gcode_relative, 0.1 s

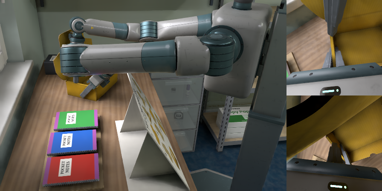R 729 108 867, -2 22 -98, -62 -77 -16, 0. L 684 111 803, 64 7 -77, 8 -100 -3, 10. Base. Camera -84 1063 1492, 37 -78 -50, -90 -44 3

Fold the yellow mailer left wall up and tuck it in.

T1 G91 G1 X0.8 Y-3.7 Z10.3 A-1.9 B-0.5 C1.8 S0.0
T2 G91 G1 X0.1 Y0.2 Z0.4 A0.0 B0.0 C0.0 S31.9
